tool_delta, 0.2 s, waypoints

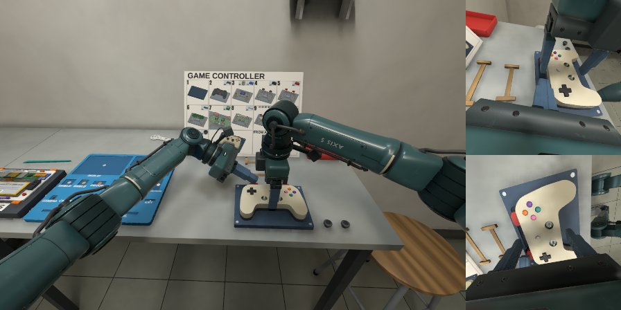R 100 394 393, 0 100 0, -4 0 -100, 86. L 58 401 446, 85 49 -20, -23 1 -97, 0. Base. Head 0 36. Camera 448, 0 58 81, 100 0 0

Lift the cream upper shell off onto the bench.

R500499516501500501500 L495500502500498500501 B500500500
